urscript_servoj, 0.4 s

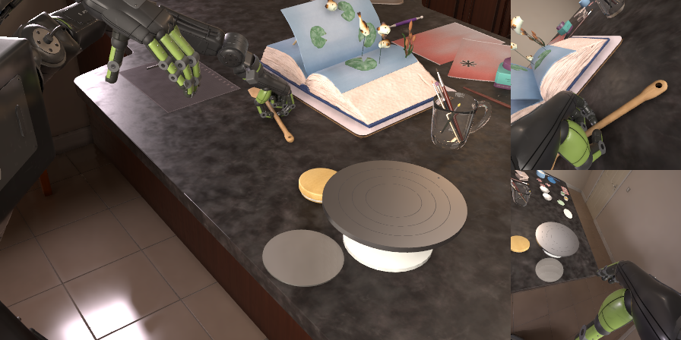R joints 141 20 -87 104 -75 94 -95, 358 -2 414, 0 0 -100, 100 0 0, 96, tips 15 -12 123, 21 106 124, 4 106 125, -13 107 122, -28 104 102. L joints 43 87 -65 79 73 -34 30, 433 632 -4, -1 0 -100, -89 -45 1, 0, tips 18 -34 106, 19 -56 108, 7 -43 65, -10 -41 57, -22 -41 52. Torso joints 475. Camera 644 -732 794, -16 81 -57, 98 18 -1
servoj([2.4574, 0.3470, -1.5150, 1.8097, -1.3173, 1.6493, -1.6619]) # right
rq_move(0) # right
set_thumb([0.015, -0.012, 0.123]) # right
set_index([0.021, 0.106, 0.124]) # right
set_middle([0.004, 0.106, 0.125]) # right
set_ring([-0.013, 0.107, 0.122]) # right
set_little([-0.028, 0.104, 0.102]) # right
servoj([0.7471, 1.5263, -1.1399, 1.3849, 1.2782, -0.5873, 0.5295]) # left
rq_move(255) # left
set_thumb([0.018, -0.034, 0.106]) # left
set_index([0.019, -0.056, 0.108]) # left
set_middle([0.007, -0.043, 0.065]) # left
set_ring([-0.010, -0.041, 0.057]) # left
set_little([-0.022, -0.041, 0.052]) # left
set_torso([0.475])

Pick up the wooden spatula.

servoj([2.4577, 0.3481, -1.5146, 1.8110, -1.3169, 1.6495, -1.6617]) # right
servoj([0.7573, 1.5420, -1.1277, 1.4016, 1.2863, -0.6111, 0.5226]) # left
set_thumb([0.021, -0.057, 0.091]) # left
set_index([0.024, -0.035, 0.092]) # left
set_middle([0.007, -0.045, 0.063]) # left
set_ring([-0.011, -0.043, 0.056]) # left
set_little([-0.022, -0.042, 0.051]) # left
